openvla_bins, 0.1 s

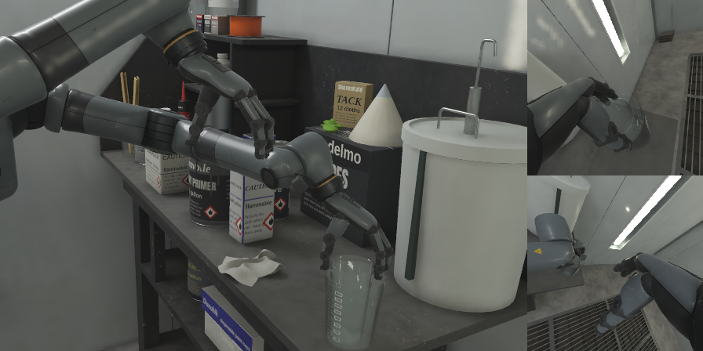R -53 -50 818, -3 95 30, 96 11 -25, 96, tips 17 -13 122, 29 106 124, 6 107 125, -18 107 121. L 162 166 986, -7 99 15, -97 -11 21, 80, tips 16 2 124, 28 -95 125, 6 -93 124, -16 -89 121. Camera 598, 3 -95 -30

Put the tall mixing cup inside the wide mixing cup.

128 128 128 128 128 128 255 128 128 128 128 128 128 128 128 128 128 128 128 128 119 126 128 128 128 231 128 124 128 127 131 128 128 132 128 128 132 128
